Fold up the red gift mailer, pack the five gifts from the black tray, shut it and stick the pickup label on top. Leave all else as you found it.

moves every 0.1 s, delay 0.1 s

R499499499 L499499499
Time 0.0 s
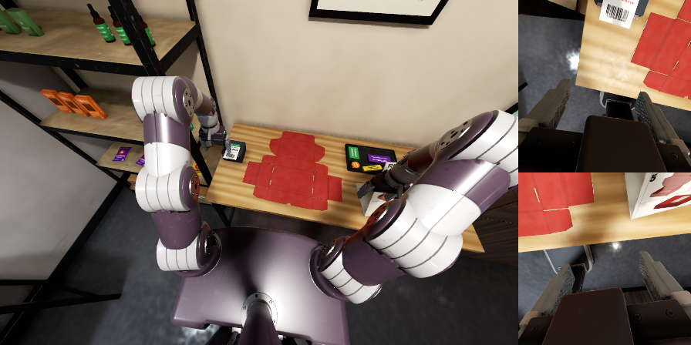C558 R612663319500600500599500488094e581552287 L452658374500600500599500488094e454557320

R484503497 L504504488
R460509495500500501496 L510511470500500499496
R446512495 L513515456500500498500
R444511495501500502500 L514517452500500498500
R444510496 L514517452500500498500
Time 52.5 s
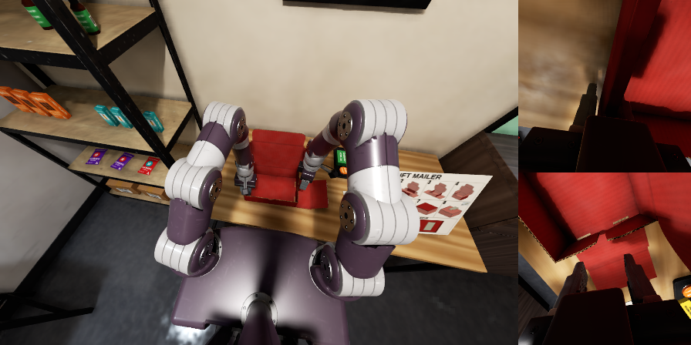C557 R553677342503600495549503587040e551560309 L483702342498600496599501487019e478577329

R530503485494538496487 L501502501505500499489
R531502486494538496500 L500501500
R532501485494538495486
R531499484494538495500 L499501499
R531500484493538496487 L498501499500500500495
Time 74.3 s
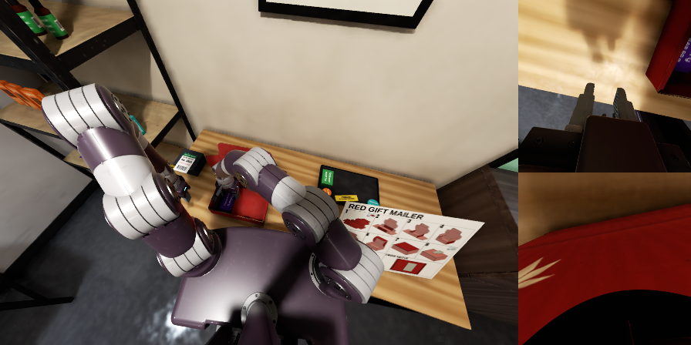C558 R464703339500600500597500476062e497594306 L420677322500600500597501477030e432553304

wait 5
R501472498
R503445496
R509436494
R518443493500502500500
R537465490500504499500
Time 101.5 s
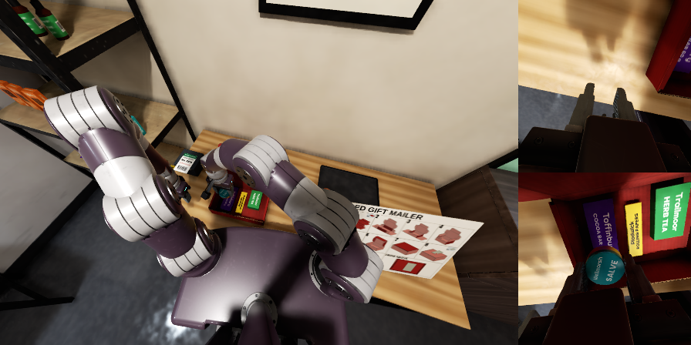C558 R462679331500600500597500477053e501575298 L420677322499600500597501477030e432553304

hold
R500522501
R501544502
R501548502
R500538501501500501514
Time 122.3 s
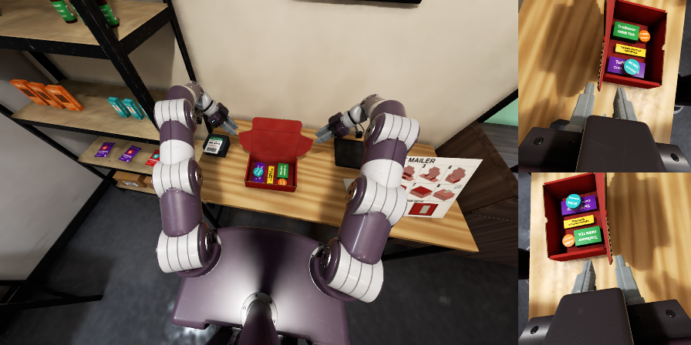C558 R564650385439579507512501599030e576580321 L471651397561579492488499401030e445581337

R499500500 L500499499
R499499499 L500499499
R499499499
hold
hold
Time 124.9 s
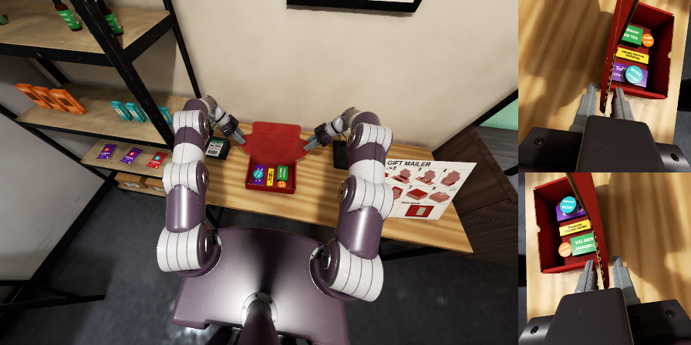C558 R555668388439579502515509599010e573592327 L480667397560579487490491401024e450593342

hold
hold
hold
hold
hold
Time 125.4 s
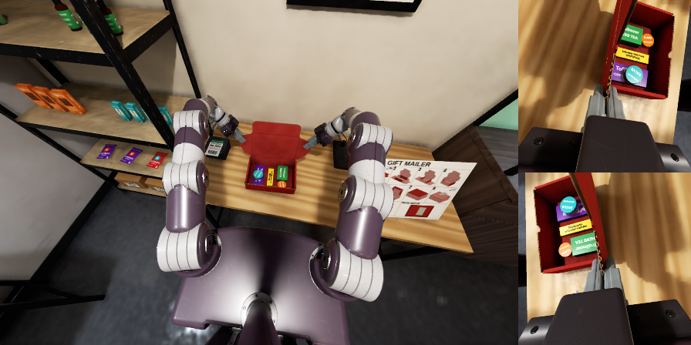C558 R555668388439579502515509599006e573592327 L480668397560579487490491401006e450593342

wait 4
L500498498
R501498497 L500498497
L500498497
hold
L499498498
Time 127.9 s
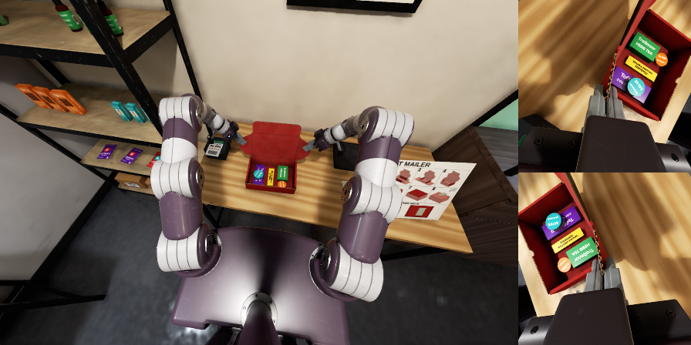C558 R554667385446580526553508585006e570574320 L480667394558580512530492405007e450575335

R490498491500532497500 L505498488502467504500e518472480
R490499491501530497500 L506499489502470503500e519480485
R491500492502527497500e485491494 L507500490502473501500e519488485
R491501493502523498500 L507500491503476501500
R491501493502521498500 L507500491504478501500
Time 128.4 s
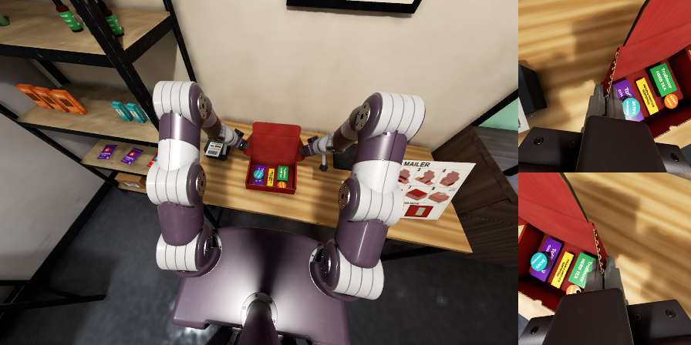C558 R550667381475581552592503539006e559561314 L483667388537582544579497439007e459562324

R490502492503519499500 L507500490505480500500
R490502493505519499500 L507501490506481499500
R490502493507519499500 L507501490507481499500
R489503492510520499500 L506503489509479498500
R490505490513520499500 L505505488513479497500
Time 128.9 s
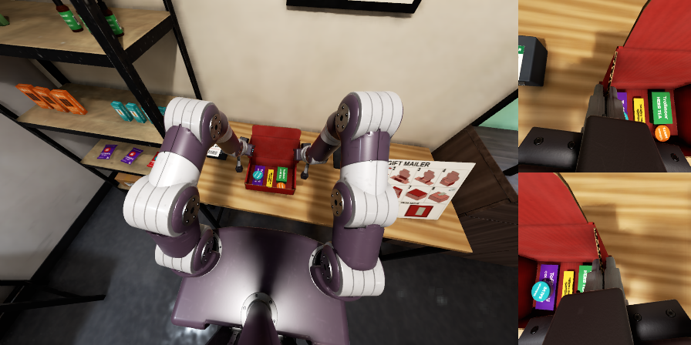C558 R546668376501576566600501497006e545561314 L487668383515576564598500478006e470565311

R493508488515516499500 L502507486516484496500
R494510486518511499500 L501509485518489496500
R495513485520505498500 L500512485521495497500
R497516485522501498500 L500514486523499497500
R497517486522499497500 L500516486523501497500
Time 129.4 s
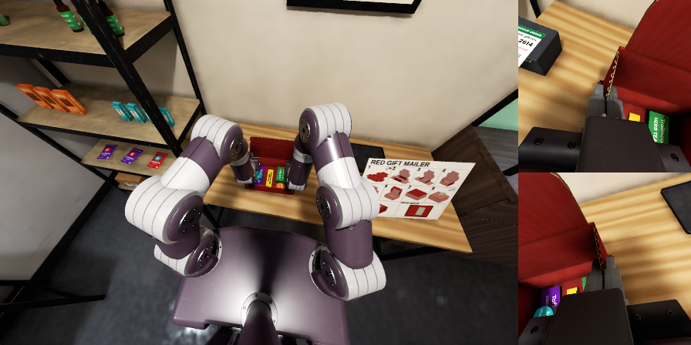C558 R543672370518553583597504476006e533573320 L488673377503554584600496499006e479575311

R497517488522498496500 L500517487523502498500
R498517488520496496500 L498516488522503499500
R499514489517496496500 L497513490519503500500
R499509492510497497500 L498507493511502500500
Re505505486 L500501497504501500500
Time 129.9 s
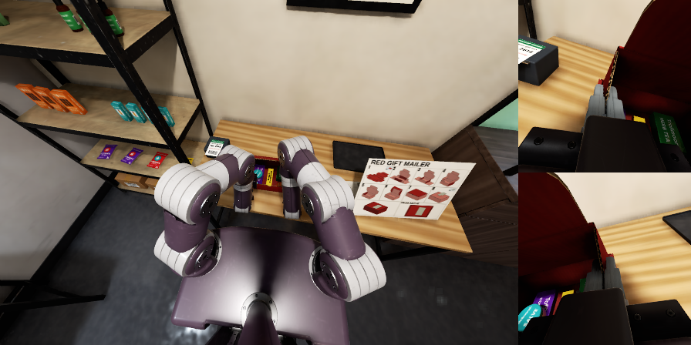C558 R542681363517517597598505482006e525606327 L486681370507518598600495494006e483603314

R499500498
Re504494485
hold
R499500499500500501500
L500499499501500500514
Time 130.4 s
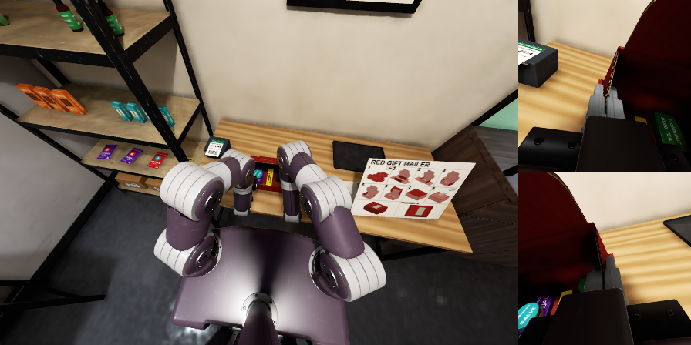C558 R542681363516514598598504483006e525609327 L486682370508515599600495493006e483605314

L499499499501502502508
L499498496500503503500
L498497487498502502500
L498495478496500501500
L498493472494500501500
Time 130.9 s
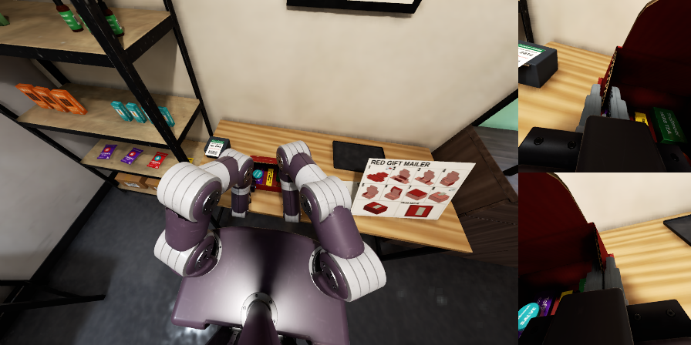C558 R542681363517514598598504483006e525609327 L486681365510518598600498490014e483602313

L496490472494503501503
L490488485502513503500
L485488498510522505503
R499500500 L482487503514526505500
L482485502516528505503
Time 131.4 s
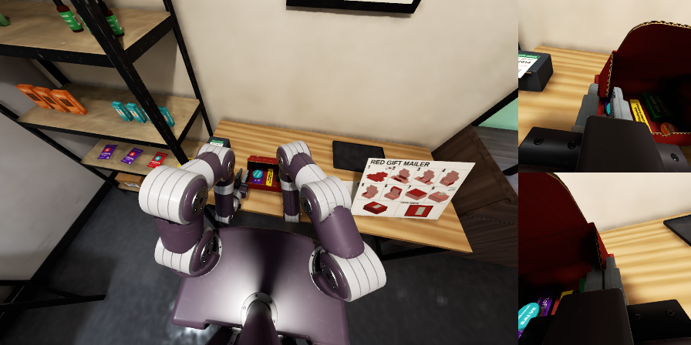C558 R542681363516514598598505483006e525609327 L481676358530515594595505469020e470599315

L485484500517530505500
L489485499517531506500
L493486500517531507500
L496486501517531507504
L501486501517531507500
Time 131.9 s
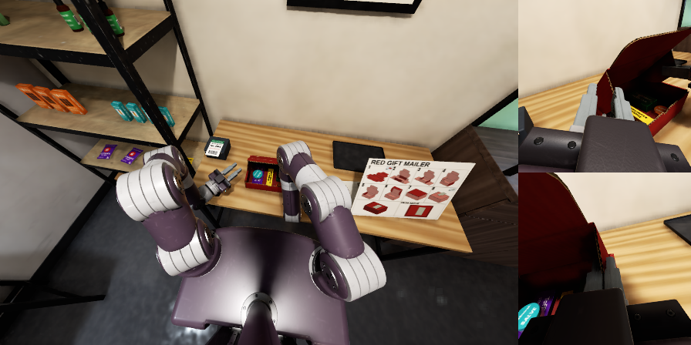C558 R542681363516514598598505483006e525609327 L475667359578495562560533427027e433603316

L505486501517531507500
L508486501516531507500
L509486502516531507503
L509487502516530507500
L508487501516529506500
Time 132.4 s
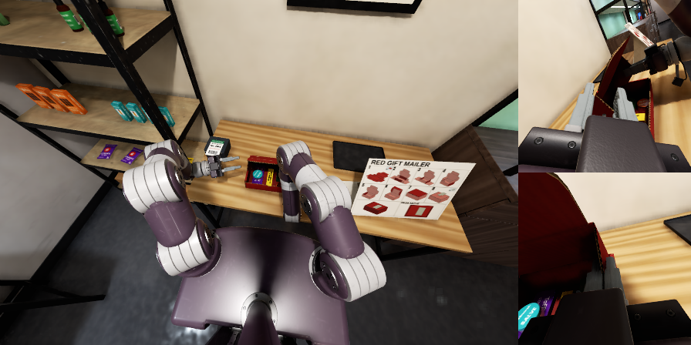C558 R542681363516514598598505483006e525609327 L478661361599495512513559420030e432603322

L506491500512521504500
hold
L501498499
L500498499500500500500
hold
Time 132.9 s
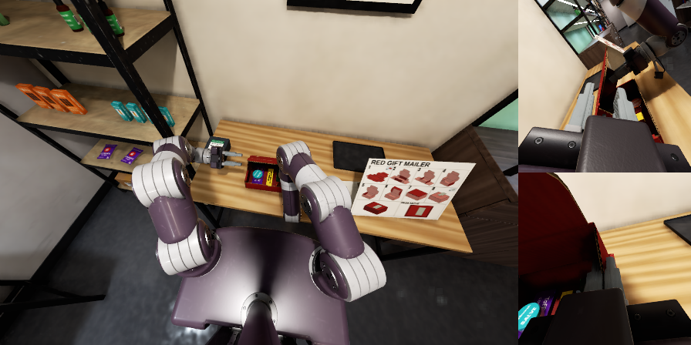C558 R542681363516514598598505483006e525609327 L480658361599500488491569429030e436605327

L501500499
L510501501
L521502503501501500494
L523501502501502500500
L520500498
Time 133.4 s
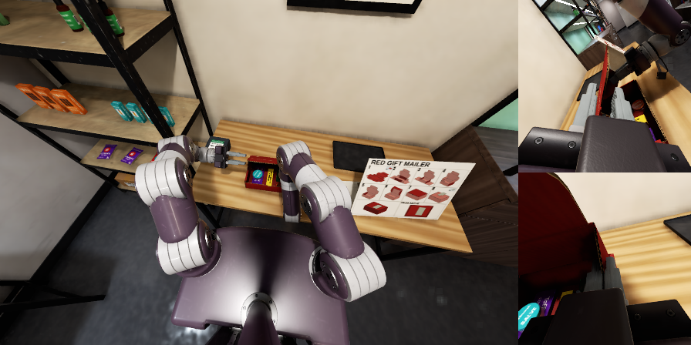C558 R542681363516514598598505483006e525609327 L486659362599500486490570429024e440605329

L513499497
L505499498
hold
L500499499500500500476
hold
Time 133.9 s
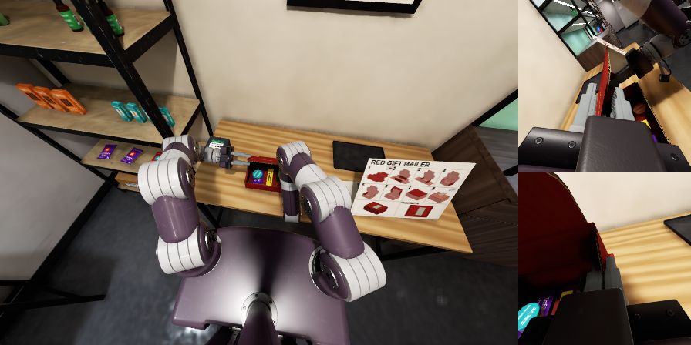C558 R542681363516514598598505483006e525609327 L490659362599500486490570429024e441605329

hold
hold
L501499499
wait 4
L502499499
hold
hold
R500500500500499499514
R499499499499498498508
R497497491498499498500
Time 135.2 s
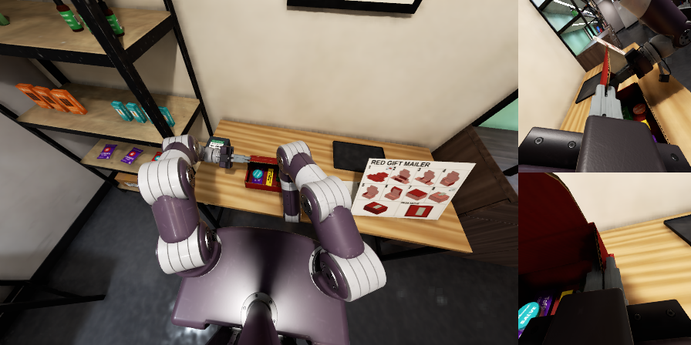C558 R542681363516514598599504483008e526609327 L490659362599500486490570429002e442605329

R496495479496500500500 L502499499
R495492470494500501500
R498490467492501504510 L502500499500499501500
R511494471491506516500
R525498478491511529510 L501501497504499500500
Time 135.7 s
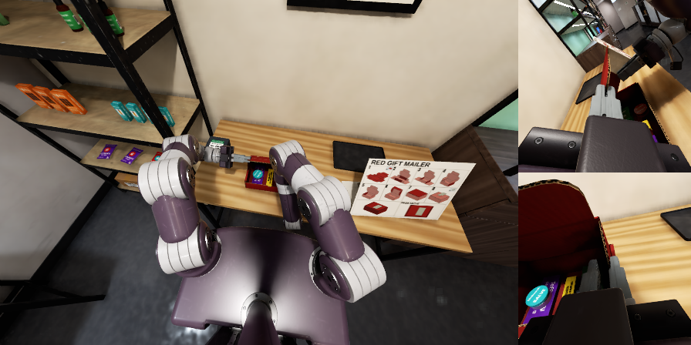C558 R541678350515526595598506483024e520602322 L490659362599499485490570429002e442605329

R528499488491514536500 L502508491524499497500
R524498495491515537507 L502516485545499494500
R516496505491515537500e547453494 L500523484554499493500e500508496
R509495514490515537506e544448485 L499527486557499492500
R505495520490514537500e524469488 L500528491558500492500e502532487
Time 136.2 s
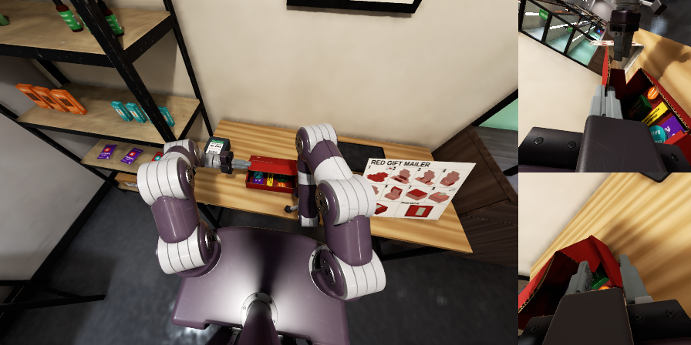C558 R551678347514549586572554457042e538586324 L490665357599500486497597476002e441608327

R502496521490513534500 L501526495557500492500e503534485
R495500515493507522500e520478494 L501525498555499492500e502530491
R488504506497502508500e503495498 L501524500552499493500e501528494
R483506502 L500518502546499494500
R483506502 L499512503538499494500
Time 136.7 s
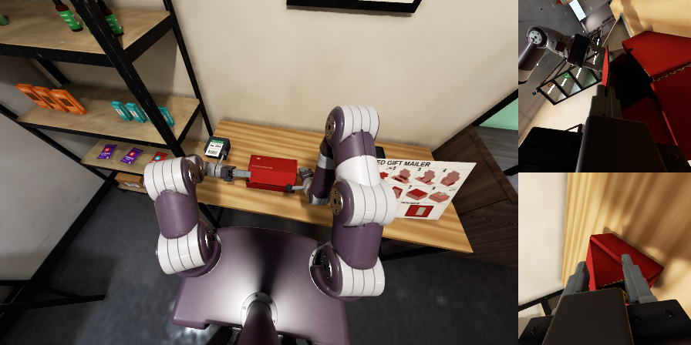C558 R550677355501565576532572438048e548572320 L490679354599500486510570571002e441624322

R486507501 L499510502527500496500
R491508500 L500509501518500497500
R494508499 L501508499512500498500
R496508499 L500508498508499499500
R498508500 L500508496503500500500
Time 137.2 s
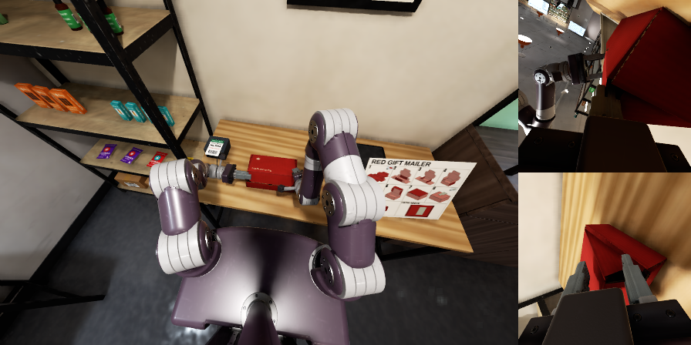C558 R543682356502565576533572438048e541576322 L490685356599500486513530595002e442632321

R500508499 L499507495498500500500
R501507499 L499504494e498499505
R501506498 L500502495498501501515
R501504498 L501500497499501500508
Re500503496 L501500498
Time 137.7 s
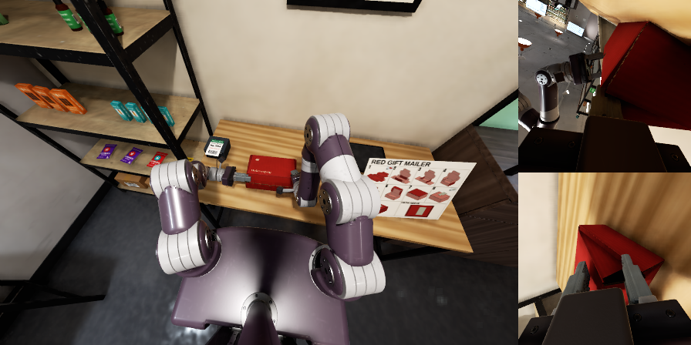C558 R543686356502564577533572439047e540581324 L489688354599500487512528595017e442633323

hold
L499499499
L490499501
Re500501502 L479498503e486499506
L473497503
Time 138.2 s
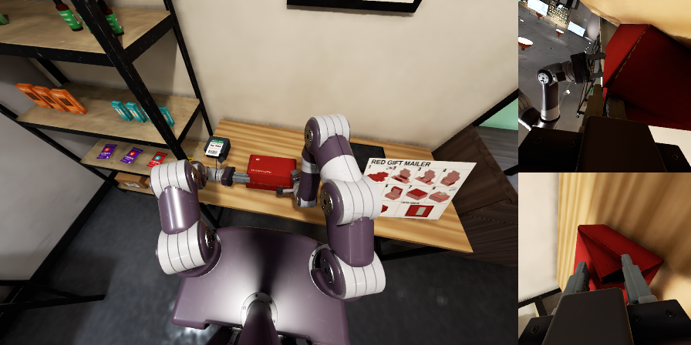C558 R543686356502564577533572439047e540581324 L486688355599500487513529595010e438633323

L474496503
L485497502
hold
L501499499
hold
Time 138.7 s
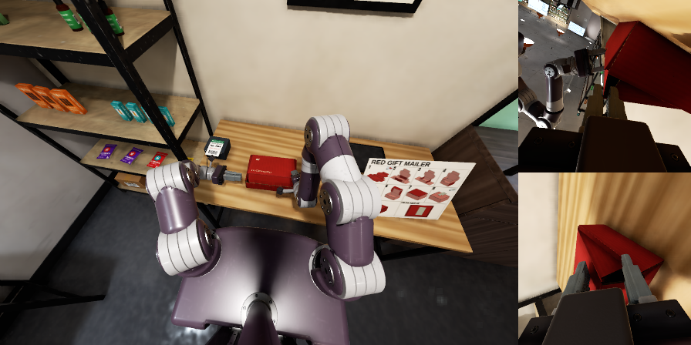C558 R543686356502564577533572439047e540582324 L477687356599500487513529595010e434634324

L501497502500500501497
L504483514499500501500
L510470526498499500495
L520472525
L530481516
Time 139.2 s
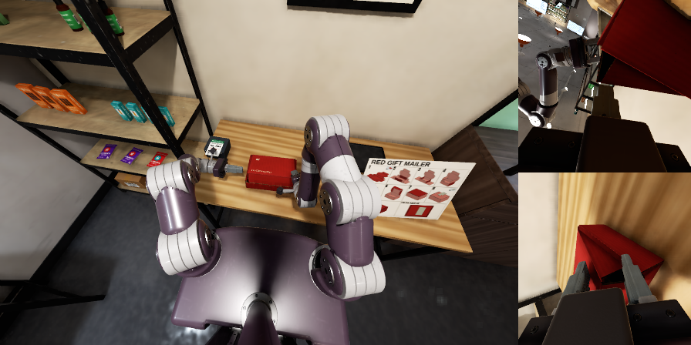C558 R543686356502564577533572439047e540582324 L480679364599500487512531594000e436630326

L535495504
L533508494
L520516490506499499500
R501502499 L506518490513499498500
R503499499 L500517492514500498500
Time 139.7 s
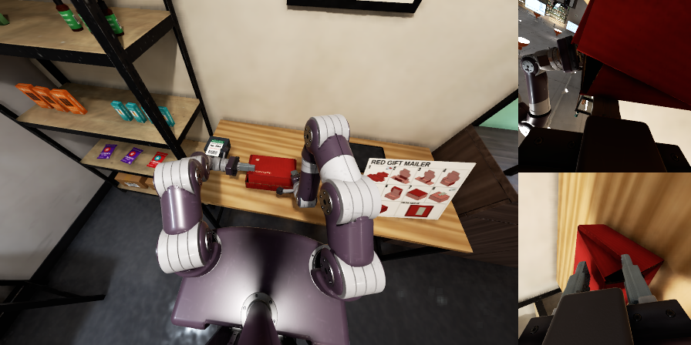C558 R543686356502564577532572439047e540581324 L494682364599500488512522597000e444630327

R506496500 L501515493513500499500
R508493501 L501516493512500499500
R508490502501499499503 L500516494512500498500
R510486501501496498503 L500514496511500499500
R511484501501494498495 L501518496509500500500
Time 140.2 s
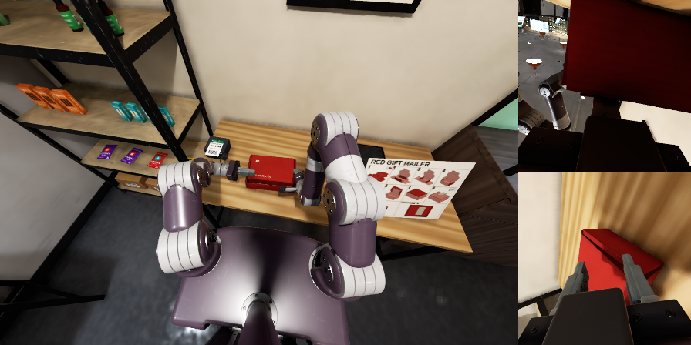C557 R546683357501564577534572440051e543579324 L494687363599499487513500599000e444635327

R513483502502494497500 L501518497
R497504503499501500500 L500501502500500500514
R491512502498504502500 L500501502500500500505
L499503501
hold
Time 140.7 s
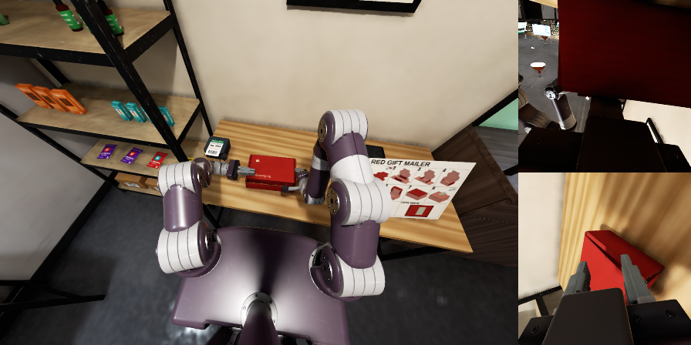C558 R547681357500564577536572440045e547576322 L494686363599499487513496599000e445636326

hold
L500502499
L500501499
L500500498
L500500498
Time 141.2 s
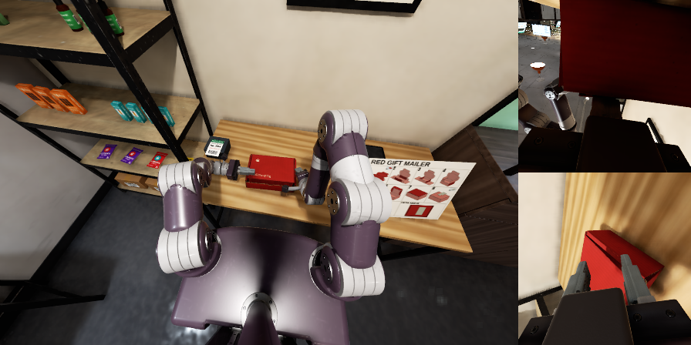C558 R547681357500564577536572440045e547576322 L494686363599499487513495599000e444635326

L500499498
L501500498498500501500
L502502497493499502500
L503504496491498502500
L503506496
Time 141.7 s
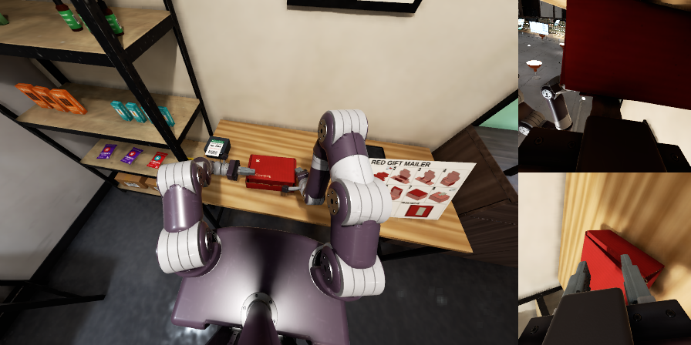C558 R547681357500564577536572440045e547576322 L494687362599500488512502599000e445634326

L502507496501499500500
L502508496503500500500
L502509496503500500500
L503511496503500500500
L503512497503500500500e501506502
